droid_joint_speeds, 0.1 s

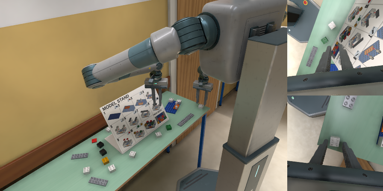R joints 38 42 -87 113 41 -77 141, 386 -194 47, 0 0 -100, 90 43 0, 45. L joints 59 48 -95 136 -125 86 -131, 366 199 207, 0 0 -100, 66 75 0, 23. Torso joints 916. Base. Camera -450 701 853, 76 -39 -52, -49 -87 -8

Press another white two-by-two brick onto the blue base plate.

[-0.06, -0.03, -0.02, -0.13, -0.06, 0.10, -0.08, 0.64, 0.00, 0.00, 0.00, 0.00, 0.00, 0.00, 0.00, 0.82, 0.000, 0.000, 0.000, 0.00]
